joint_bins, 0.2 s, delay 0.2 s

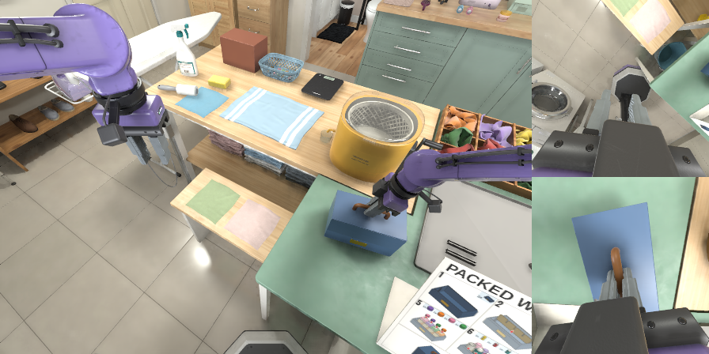R joints 137 40 8 109 -33 -36 -48, 476 -302 140, 8 22 -97, 94 -33 0, 11. L joints 161 35 30 109 -15 -88 63, 452 219 393, 0 0 -100, 0 -100 0, 31. Torso joints 832. Base. Head 0 52. Camera 127 -1 741, 61 0 -79, 0 -100 0

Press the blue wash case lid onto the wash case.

126 128 128 127 127 129 127 1 128 128 128 128 128 128 128 84 128 128 128 128 128 128
